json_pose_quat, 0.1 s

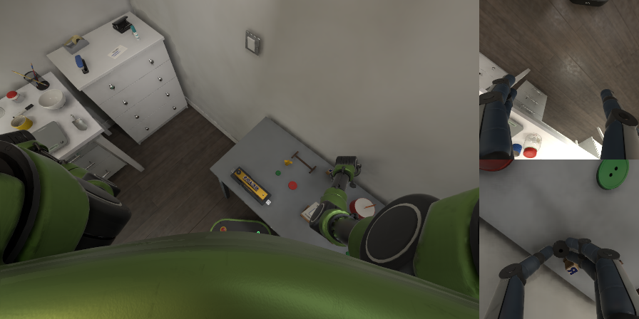R 437 -500 47, 0 0 -100, -19 98 0, 17, tips 0 -16 145, 12 18 147, -12 17 146. L 251 741 263, 0 0 -100, -100 0 0, 126, tips 0 75 145, 12 -74 147, -12 -74 147. Base. Camera 92 5 1029, 39 3 -92, 8 -100 0
{"right": {"position": [0.437, -0.500, 0.047], "rotation": [0.001, -0.094, 0.996, -0.001], "gripper": 0.017, "thumb": [0.000, -0.016, 0.145], "index": [0.012, 0.018, 0.147], "middle": [-0.012, 0.017, 0.146]}, "left": {"position": [0.251, 0.741, 0.263], "rotation": [0.001, 0.707, -0.707, 0.000], "gripper": 0.126, "thumb": [0.000, 0.075, 0.145], "index": [0.012, -0.074, 0.147], "middle": [-0.012, -0.074, 0.147]}, "base": [0.000, 0.000, 0.000]}

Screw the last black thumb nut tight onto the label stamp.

{"right": {"position": [0.418, -0.439, 0.068], "rotation": [0.001, -0.191, 0.982, 0.000], "gripper": 0.002, "thumb": [0.000, -0.008, 0.142], "index": [0.012, 0.011, 0.144], "middle": [-0.012, 0.012, 0.144]}, "left": {"position": [0.251, 0.741, 0.262]}}
